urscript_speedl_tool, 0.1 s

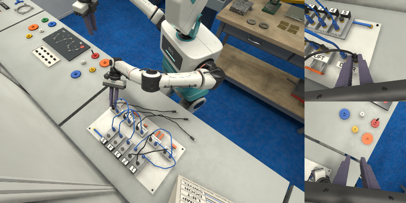R -328 546 760, -12 99 4, 39 1 92, 27. L -241 842 452, -16 76 -63, -97 0 24, 14. Base. Camera 1767, 0 87 49, 100 0 0

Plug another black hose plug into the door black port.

speedl(in_tool([0.000, 0.000, 0.000, 0.00, 0.00, 0.00]), a=5) # right
rq_move(201) # right
speedl(in_tool([-0.007, -0.008, 0.000, 0.00, 0.00, 0.00]), a=5) # left
rq_move(254) # left
set_base([0.000, 0.000, 0.00])
